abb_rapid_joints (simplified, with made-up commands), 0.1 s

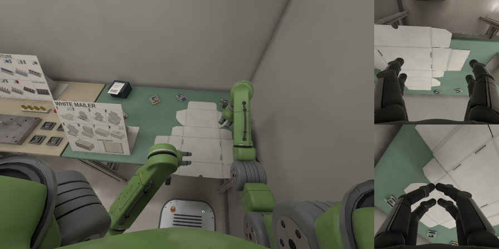R joints -2 -2 55 66 61 -150 -76, 542 -179 988, 11 0 -99, -77 64 -8, 0, tips 18 -10 147, 18 5 147, -18 9 147, -18 -9 147. L joints -39 -67 74 112 30 -125 -12, 320 82 1009, 37 0 -93, -1 100 0, 126, tips 18 74 147, 18 -74 147, -18 -74 147, -18 74 147. Torso joints 773. Base. Head 4 56. Camera 103 5 1607, 56 4 -83, 7 -100 0
T_ROB_R: MoveAbsJ [-2.5,-1.9,55.2,66.2,61.3,-149.8,-76.4], v10, fine, tool0;
T_ROB_R: g_MoveTo 0.0;
T_ROB_R: Set_thumb [18.4,-10.1,147.1];
T_ROB_R: Set_index [18.4,5.4,147.0];
T_ROB_R: Set_middle [-18.4,8.7,146.9];
T_ROB_R: Set_ring [-18.4,-8.7,146.8];
T_ROB_L: MoveAbsJ [-38.8,-67.1,73.5,111.7,29.9,-125.1,-11.6], v10, fine, tool0;
T_ROB_L: g_MoveTo 126.1;
T_ROB_L: Set_thumb [18.4,73.9,146.6];
T_ROB_L: Set_index [18.4,-74.0,146.6];
T_ROB_L: Set_middle [-18.4,-74.0,146.6];
T_ROB_L: Set_ring [-18.4,74.0,146.6];
Set_torso [772.8];
Set_base [0.0,0.0,0.0];
Set_head [4.0,56.1];

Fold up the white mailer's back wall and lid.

T_ROB_R: MoveAbsJ [-1.0,1.4,49.6,68.0,58.8,-148.1,-86.4], v300, fine, tool0;
T_ROB_R: g_MoveTo 24.5;
T_ROB_R: Set_thumb [18.4,-22.1,147.1];
T_ROB_R: Set_index [18.4,22.4,147.0];
T_ROB_R: Set_middle [-18.4,21.7,146.9];
T_ROB_R: Set_ring [-18.4,-22.7,146.8];
T_ROB_L: MoveAbsJ [-38.8,-67.0,73.6,111.5,30.0,-125.1,-11.6], v10, fine, tool0;
T_ROB_L: Set_thumb [18.4,74.0,146.6];
T_ROB_L: Set_ring [-18.4,74.1,146.5];
Set_head [3.9,56.1];
